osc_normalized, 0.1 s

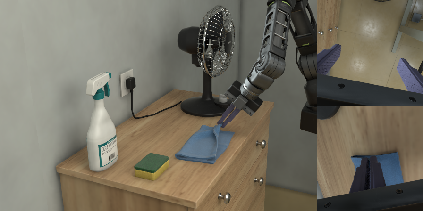R 427 -431 40, -5 -58 -81, -6 82 -58, 4. L 534 -7 141, 0 0 -100, 0 100 0, 110. Camera 1678 6 584, -83 -45 -34, -47 88 -3

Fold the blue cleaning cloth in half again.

[0.000, 0.001, 0.002, 0.003, 0.007, 0.000, 0.48, 0.000, 0.000, 0.000, 0.000, 0.000, 0.000, -1.00]
